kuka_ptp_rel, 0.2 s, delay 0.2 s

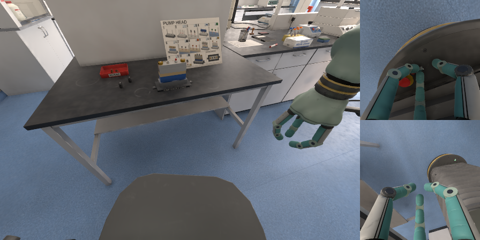R joints 110 62 -81 127 -115 133 60, 345 -290 930, 0 0 -100, -77 64 0, 21, tips 0 -18 147, 16 10 146, -16 9 147. L joints -9 37 -89 86 4 -56 -68, -29 213 267, 0 -3 -100, 100 3 0, 23, tips 0 38 146, 10 -5 147, -9 -5 146. Torso joints 187. Base. Head 3 45. Camera 104 4 1225, 70 4 -71, 5 -100 0

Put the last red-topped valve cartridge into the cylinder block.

R: GRIP(20.8)
L: PTP_REL {A1 -0.01, A2 0.23, A3 0.07, A4 0.72, A5 0.29, A6 -0.57, A7 -0.02}
L: GRIP(18.3)
L: SET_index({index_x -1.3, index_y 0.0, index_z -0.5})
L: SET_middle({middle_x 1.1, middle_y 0.0, middle_z -0.3})
